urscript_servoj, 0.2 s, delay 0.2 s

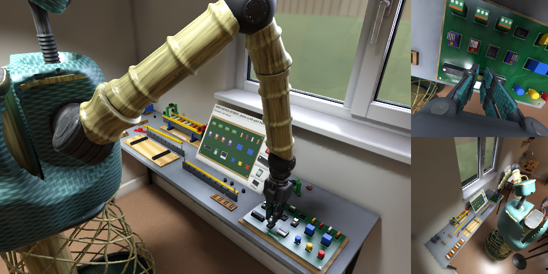R joints 135 23 -11 117 -31 -17 -8, 598 -439 801, 0 0 -100, 22 -97 0, 14. Torso joints 623. Base. Camera 1 -950 1515, 46 75 -47, 85 -52 -1
servoj([2.3612, 0.4035, -0.1907, 2.0401, -0.5350, -0.2891, -0.1324])
rq_move(224)
set_torso([0.623])
set_base([0.000, 0.000, 0.0000])

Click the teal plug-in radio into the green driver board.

servoj([2.3325, 0.4049, -0.1884, 2.0293, -0.5319, -0.2704, -0.1275])
rq_move(255)
set_base([0.000, 0.000, 0.0003])
